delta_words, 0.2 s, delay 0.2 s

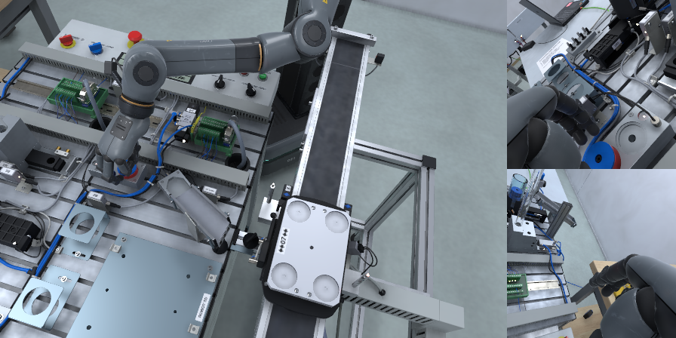R -337 380 815, 0 100 0, -87 0 -49, 96, tips 17 -13 122, 29 106 124, 6 107 125, -18 107 121. L -222 664 404, 0 100 0, 48 0 88, 45, tips 16 -16 123, 26 -78 125, 6 -78 125, -13 -41 66. Camera 1514, 7 85 52, 100 -8 0

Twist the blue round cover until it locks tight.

R right 0 L up 2 away 1 ccw 15 close 6t501495500i500503500m500503500r500500500
